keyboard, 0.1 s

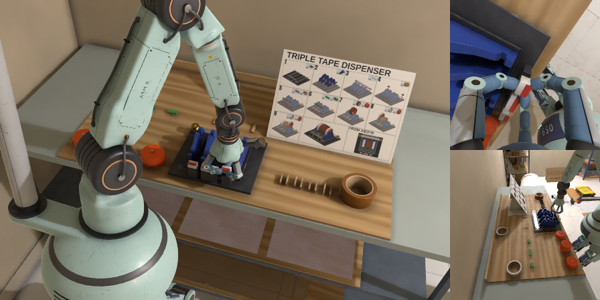R 33 959 906, -1 100 6, -35 6 -94, 19, tips 0 -20 132, 14 8 132, -15 9 132. Base. Camera 1035, 2 69 72, 100 -3 0

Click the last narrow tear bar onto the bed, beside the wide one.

> a1 f1 s1 x15
